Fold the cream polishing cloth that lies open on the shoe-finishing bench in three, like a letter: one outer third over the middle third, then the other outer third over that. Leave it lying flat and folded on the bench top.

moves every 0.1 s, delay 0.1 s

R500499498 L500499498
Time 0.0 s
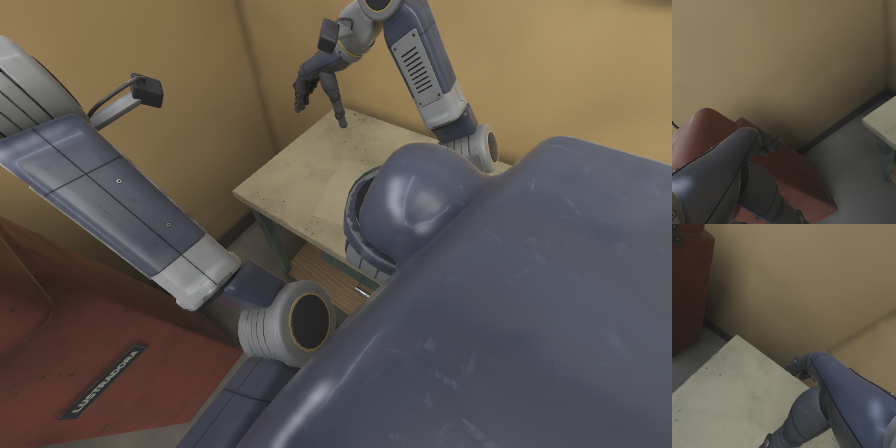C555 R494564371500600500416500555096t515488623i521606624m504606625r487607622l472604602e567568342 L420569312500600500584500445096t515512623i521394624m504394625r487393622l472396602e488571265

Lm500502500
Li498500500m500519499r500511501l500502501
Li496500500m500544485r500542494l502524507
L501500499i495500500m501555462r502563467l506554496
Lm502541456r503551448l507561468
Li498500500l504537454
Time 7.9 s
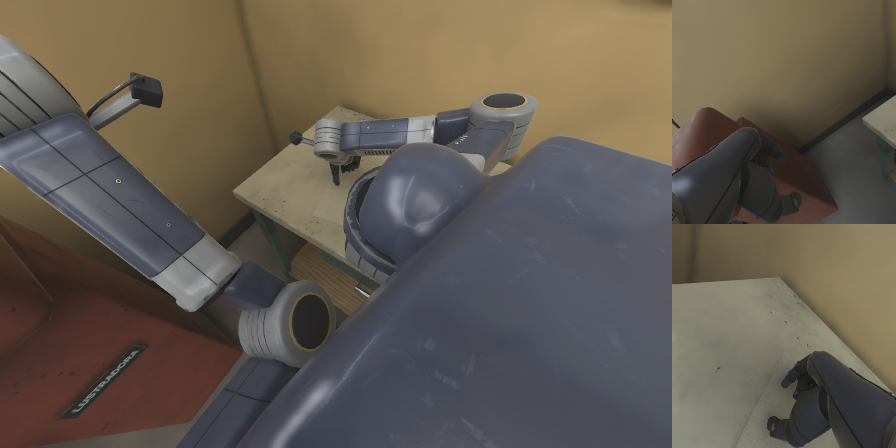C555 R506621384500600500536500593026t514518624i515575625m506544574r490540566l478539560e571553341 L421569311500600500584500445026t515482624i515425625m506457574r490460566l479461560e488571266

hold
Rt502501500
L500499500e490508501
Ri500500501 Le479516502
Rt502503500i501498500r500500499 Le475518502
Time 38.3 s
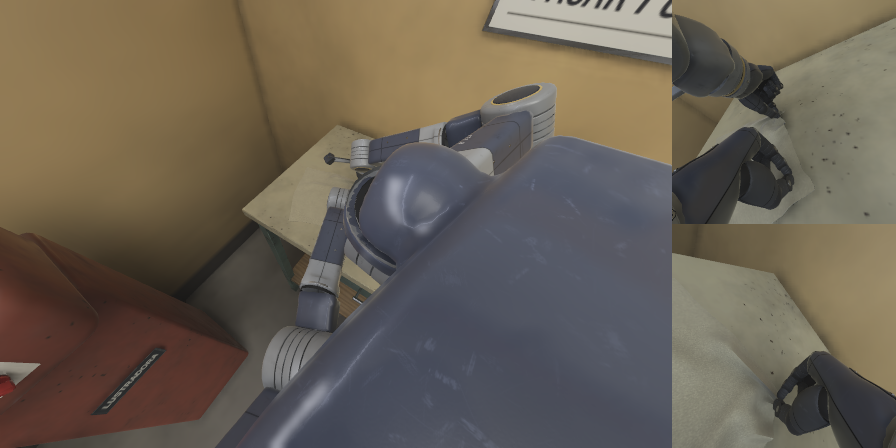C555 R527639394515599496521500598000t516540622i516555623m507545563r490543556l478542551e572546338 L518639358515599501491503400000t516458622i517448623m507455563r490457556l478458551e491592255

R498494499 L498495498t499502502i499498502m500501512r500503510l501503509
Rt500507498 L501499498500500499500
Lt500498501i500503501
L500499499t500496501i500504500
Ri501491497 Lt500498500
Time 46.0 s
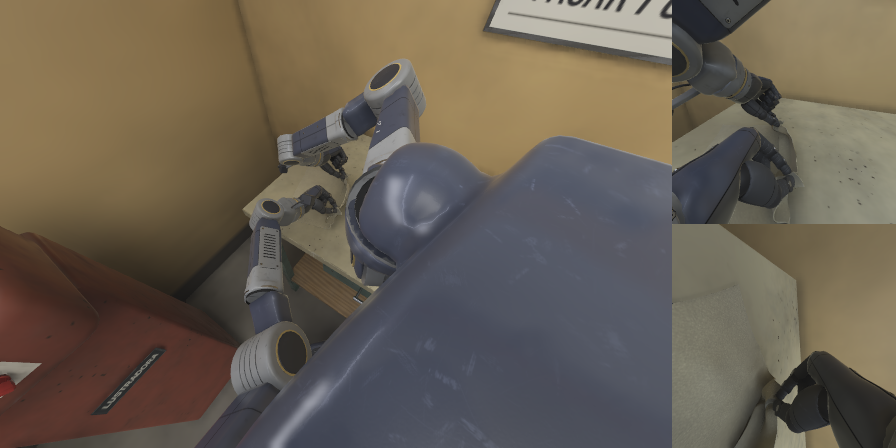C555 R508636399569571485520501598000t516540623i517554624m507545563r490543556l478542551e525552359 L500636361572569508497515401000t515460623i516446624m507455562r490457556l478458551e477597256

R496509501499500493500 L496509497501497492500
R499507500500500497500 L498507497501499497500
R501504499
L501501498
hold
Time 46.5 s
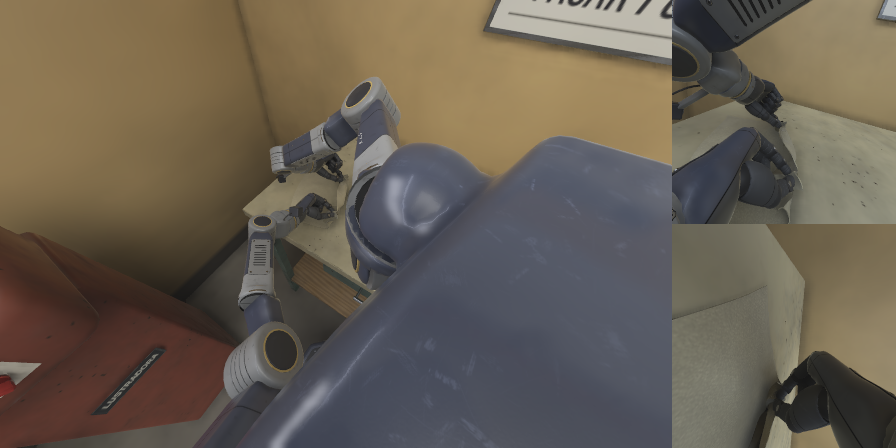C555 R507640400576564484520500598000t516540623i517554624m507545563r490543556l478542551e520557359 L498640361578561512502517401000t515460623i516446624m507455562r490457556l478458551e475598256

R500499499
L500499497
R500499500500499500500 L503499492499500500500
R501499501500498500500 L507499488t501490496
Rt500505498i501494498m500500502r500499502l500499501 L506499490t501495498i501505498m500500502r500501502l500501501
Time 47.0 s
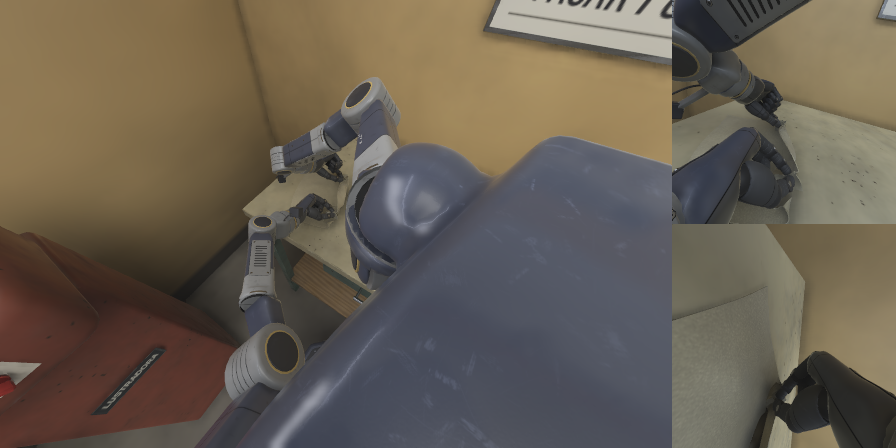C555 R506640400576564485519501598000t516540623i517554624m507545563r490543556l478542551e520556359 L499640359578561511502516401000t515460623i516446624m507455562r490457556l478458551e478600253

Rt499495500i499504500m500499507r500498505l501498505 Lt500505500i500496500m499501507r500501504l501502506
Rt499489501i498511501m500500507r500496507l501497506 Lt500511501i499489501m499500507r500504507l501502505
Rt499488501i498512501m500499508r500498507l501498507 Lt499512501i498488501m499501509r500502507
Li499492501r500501505l500500502
Rt500497500m500499504r500501503l500500502 Lr500499503
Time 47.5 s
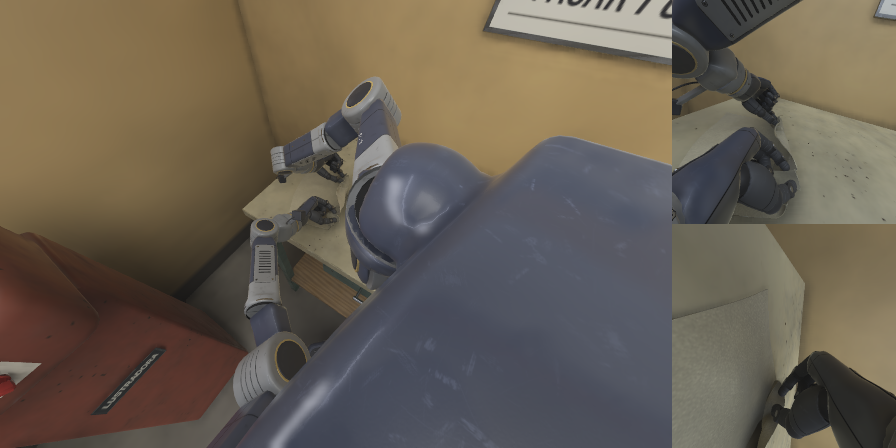C555 R507640401576564485519500598008t515531624i515563625m507544570r490540563l479539557e520556359 L500640358578561511502516401008t515469624i516437625m506456570r490460563l479461556e479601253

Ri500501500r500500502l500500501 Lt500501500r500500502l500500502
L500499498500500501500
R500499499501500502500t500500501 L500499498500500502500l500500502
R500499499501500504500i500499500 L501500499500501503500
R500499499502500506500t500505499i500495499m500500499r500500499l500500499 L501499500497506507500
